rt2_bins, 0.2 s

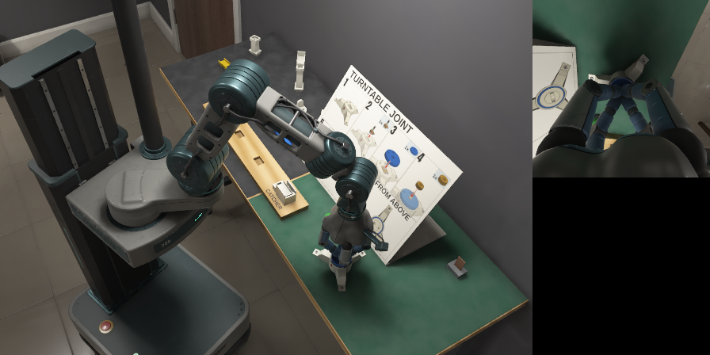R 531 229 878, 0 0 -100, -81 -58 0, 4, tips 0 -11 156, 12 0 156, 0 12 156, -11 0 156. Base. Camera 853 -416 1959, -43 49 -76, 75 66 0

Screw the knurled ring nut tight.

0 128 128 130 128 128 138 244 128 125 129 130 128 129 128 131 129 125 128 129 128 128 128
